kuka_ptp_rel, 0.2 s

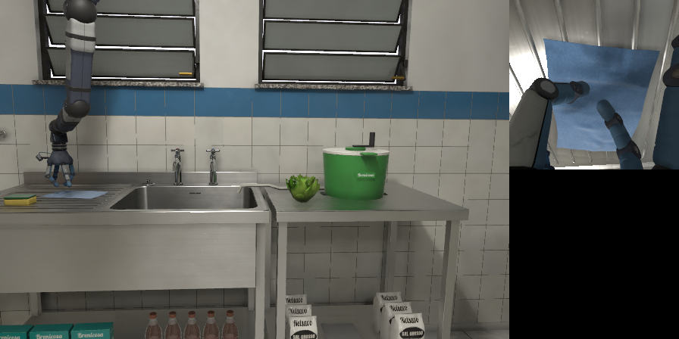R joints -40 9 71 -1 -79 91, 262 220 944, 0 1 -100, 64 -77 0, 18, tips 0 -18 145, 109 0 134, 0 15 144, -111 0 132. Torso joints 681. Base. Camera -1389 -532 1229, 99 -6 -13, -6 -100 1

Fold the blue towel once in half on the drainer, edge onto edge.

PTP_REL {A1 1.47, A2 -1.37, A3 2.43, A4 -0.63, A5 -1.20, A6 7.11}
GRIP(28.0)
SET_thumb({thumb_x 0.0, thumb_y -3.1, thumb_z 1.0})
SET_index({index_x 0.9, index_y 0.0, index_z -1.0})
SET_middle({middle_x 0.0, middle_y 5.4, middle_z 2.1})
SET_ring({ring_x -3.1, ring_y -0.3, ring_z -3.2})
